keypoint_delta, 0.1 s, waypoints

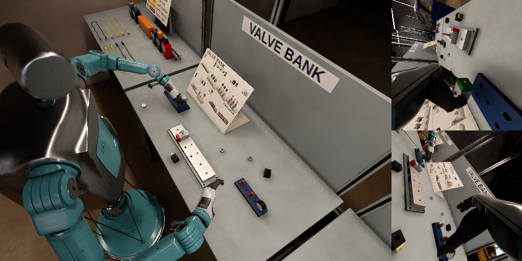R 78 804 296, 44 84 31, 23 -44 87, 96, tips 15 -12 123, 21 106 124, 4 106 125. L -83 899 925, 50 82 28, -49 0 87, 27, tips 15 -26 124, 23 -68 125, 6 -68 125. Base. Camera 977, 0 79 61, 100 0 0

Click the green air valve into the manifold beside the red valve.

R501500500498500499498501500t500500500i500500500 L505433487507500489492500514t504463485i498521493m499517493 B500500500
